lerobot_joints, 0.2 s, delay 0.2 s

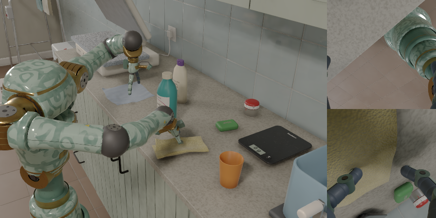R joints 87 -8 -98 70 78 -43 -30, 412 236 38, 20 58 -79, -43 78 46, 33, tips 0 -22 97, 0 22 97. L joints -2 91 37 137 114 -110 142, 230 275 198, 0 0 -100, 0 -100 0, 83, tips 0 50 96, 0 -49 97. Torso joints 374. Camera 621 -768 707, -23 85 -48, 97 26 0
{"right_j1.pos": 86.6, "right_j2.pos": -8.3, "right_j3.pos": -98.4, "right_j4.pos": 69.6, "right_j5.pos": 77.8, "right_j6.pos": -43.3, "right_j7.pos": -29.6, "right_grip.pos": 40, "right_thumb_x.pos": 0.0, "right_thumb_y.pos": -22.2, "right_thumb_z.pos": 96.6, "right_index_x.pos": 0.0, "right_index_y.pos": 21.7, "right_index_z.pos": 96.7, "left_j1.pos": -2.1, "left_j2.pos": 90.6, "left_j3.pos": 37.3, "left_j4.pos": 137.0, "left_j5.pos": 113.9, "left_j6.pos": -109.9, "left_j7.pos": 141.5, "left_grip.pos": 100, "left_thumb_x.pos": 0.0, "left_thumb_y.pos": 49.6, "left_thumb_z.pos": 96.4, "left_index_x.pos": 0.0, "left_index_y.pos": -49.3, "left_index_z.pos": 96.7, "t1.pos": 374.2}

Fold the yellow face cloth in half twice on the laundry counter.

{"right_j1.pos": 86.8, "right_j2.pos": -11.3, "right_j3.pos": -98.2, "right_j4.pos": 68.3, "right_j5.pos": 76.8, "right_j6.pos": -44.0, "right_j7.pos": -27.5, "right_grip.pos": 40, "right_thumb_x.pos": 0.0, "right_thumb_y.pos": -22.6, "right_thumb_z.pos": 96.9, "right_index_x.pos": 0.0, "right_index_y.pos": 21.8, "right_index_z.pos": 96.7, "left_j1.pos": -2.1, "left_j2.pos": 90.7, "left_j3.pos": 37.3, "left_j4.pos": 137.0, "left_j5.pos": 113.9, "left_j6.pos": -109.8, "left_j7.pos": 141.6, "left_grip.pos": 100, "left_thumb_x.pos": 0.0, "left_thumb_y.pos": 49.6, "left_thumb_z.pos": 96.4, "left_index_x.pos": 0.0, "left_index_y.pos": -49.3, "left_index_z.pos": 96.7, "t1.pos": 374.2}
